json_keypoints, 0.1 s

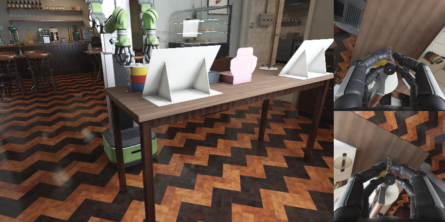R 585 -183 994, 0 0 -100, -89 -45 0, 9, tips 18 -13 144, 18 11 144, -18 19 146, -18 -20 146. L 566 4 992, 0 0 -100, 89 45 0, 10, tips 18 14 144, 18 -12 144, -18 -19 146, -18 20 146. Base. Camera 1823 -597 1160, -82 46 -34, 49 87 -2
{"right": {"points": [584.9, -183.2, 1114.0, 598.2, -177.0, 994.0, 572.5, -189.9, 993.9], "thumb": [18.4, -13.3, 144.0], "index": [18.4, 11.4, 143.6], "middle": [-18.4, 19.3, 146.4], "ring": [-18.4, -19.6, 146.4]}, "left": {"points": [565.9, 3.8, 1112.1, 579.0, 10.9, 992.1, 552.2, -2.5, 992.2], "thumb": [18.3, 13.6, 144.1], "index": [18.4, -12.3, 143.6], "middle": [-18.4, -19.0, 145.8], "ring": [-18.4, 20.2, 146.4]}, "base": [0.0, 0.0, 0.000]}

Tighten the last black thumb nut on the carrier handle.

{"right": {"points": [576.5, -184.4, 1114.1, 586.6, -185.5, 994.1, 566.6, -184.0, 994.1], "thumb": [18.4, -11.5, 143.9], "index": [18.4, 9.2, 142.4], "middle": [-18.4, 8.1, 142.5], "ring": [-18.4, -8.5, 142.4]}, "left": {"points": [575.0, 5.5, 1112.7, 584.7, 5.2, 992.7, 564.8, 6.8, 992.7], "thumb": [18.3, 4.7, 140.1], "index": [18.4, 1.0, 137.9], "middle": [-18.4, 2.7, 136.5], "ring": [-18.4, -2.8, 136.1]}, "base": [0.1, 0.0, 0.000]}
